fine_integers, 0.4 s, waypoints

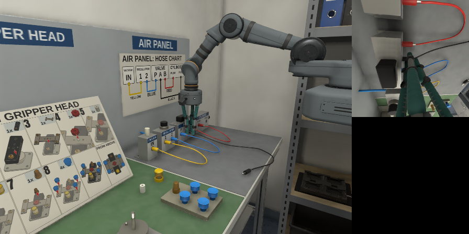R 632 117 52, 0 0 -100, -54 -84 0, 17. Base. Camera -39 896 394, 68 -69 -26, -71 -70 0
63249,11683,5154,30127,-8829,59,1686,0,0,0

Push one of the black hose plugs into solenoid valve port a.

62979,11680,5339,30118,-8851,18,3206,-7,-1,0
